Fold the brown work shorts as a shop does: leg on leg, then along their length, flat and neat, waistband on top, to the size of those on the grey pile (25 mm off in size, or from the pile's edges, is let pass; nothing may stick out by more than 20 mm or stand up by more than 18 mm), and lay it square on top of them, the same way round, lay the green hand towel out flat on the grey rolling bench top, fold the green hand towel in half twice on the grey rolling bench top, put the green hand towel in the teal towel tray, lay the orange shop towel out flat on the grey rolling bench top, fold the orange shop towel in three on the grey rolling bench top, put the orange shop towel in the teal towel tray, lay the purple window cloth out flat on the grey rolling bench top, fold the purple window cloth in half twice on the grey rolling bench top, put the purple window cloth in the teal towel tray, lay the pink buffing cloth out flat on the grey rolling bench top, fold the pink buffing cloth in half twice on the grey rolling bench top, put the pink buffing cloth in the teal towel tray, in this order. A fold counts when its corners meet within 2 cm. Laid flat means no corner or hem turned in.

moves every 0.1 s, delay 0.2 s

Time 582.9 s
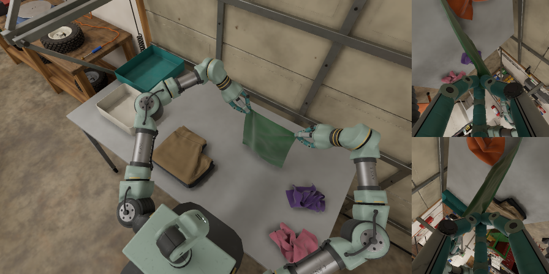C557 R593691376457573554444525421001t500493648i507505647m492506649e610671277 L545694411564574477557475579001t500508649i506495649m493494649e447662388

R485513478492501502500 L484514479496500506500
R485512479492500501500 L485514479496500507500
R484513479492500501500 L486513479497500507500
R483512479492500501500 L486514478497499508500
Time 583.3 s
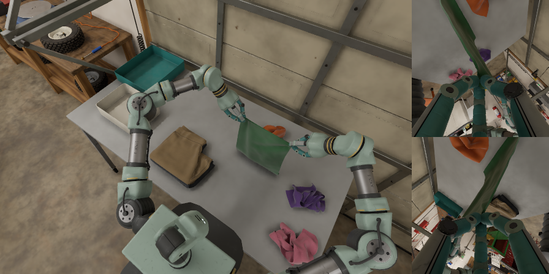C557 R588696368457577547442517420001t500493648i507505647m492506649e612671272 L539699404559577474558483580001t500508649i506495649m493494649e441663388

R483513479493500501500 L485515478498499507500
R484515479493500500500 L484515479498500506500
R485517480495500499500 L485515480499500505500
R486518480495500499500 L486517481499500505500
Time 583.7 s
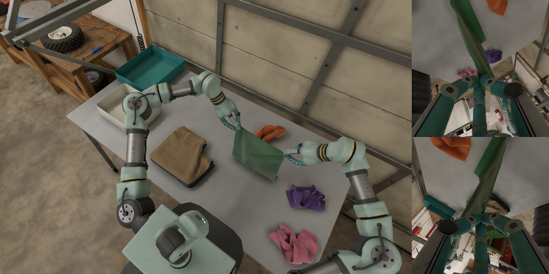C557 R582702360456580540442509419001t500493648i507505647m492506649e614672268 L534705396552581472558490581001t500508649i506495649m493494649e437662388

R486518481496500499500 L486518481499500504500e492500500
R487519481496500499500 L486518481500500504500
R487520482496500499500 L486518480500500504500
R487521483496500499500 L486520481500500504500
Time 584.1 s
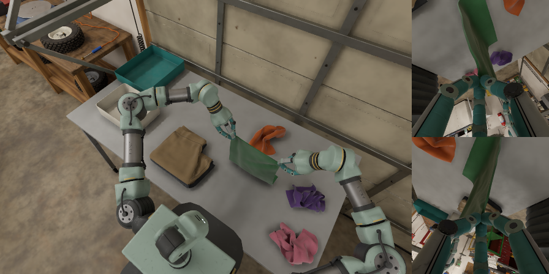C557 R578709354458583536442505419001t500493648i507505647m492506649e616673264 L529712390548583472558495581001t500508649i506495649m493494649e432662387

R487521483496500499500 L488520481499500504500
R486520484496500499500 L489519482499500504500
R486520483496500499500 L489518483500500504500
R487520483496500499500 L488519483500500504500
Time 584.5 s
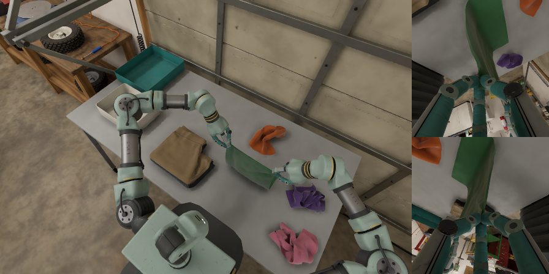C557 R573717347459585532442502419001t500493648i507505647m492506649e617676262 L525720383543585471558498581001t500508649i506495649m493494649e429663387

R487520482496500499500 L487519483500500504500
R486520482495500499500 L487519483500500505500
R486520481495500499500 L487518483500500505500
R486520481495500499500 L488519483500500505500
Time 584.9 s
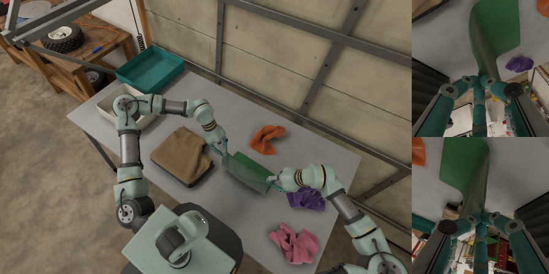C557 R569724342460587528442499419001t500493648i507505647m492506649e618678260 L521726378539587471558501581001t500508649i506495649m493494649e428664388

R487520482495500499500 L487519483499501505500
R487519483495500499500 L487520483499501505500
R488517485496499499500 L487518484500500504500
R488515486496499499500 L489516486500500504500
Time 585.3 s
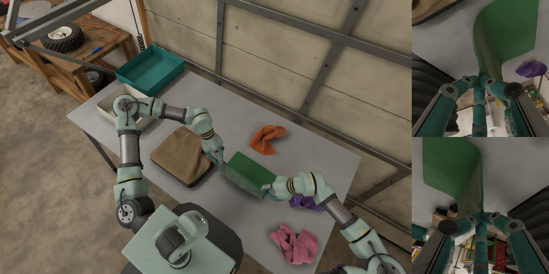C557 R564733335461590522441494419001t500493648i507505647m492506649e619681259 L516734371533590470559505581001t500508649i506495649m493494649e427666388

R491512488 L491512488500500503500
R494509491497500500500 L494509491
R497505495 L496505494500500501500
R498501497499500500500 L498502497500500501500
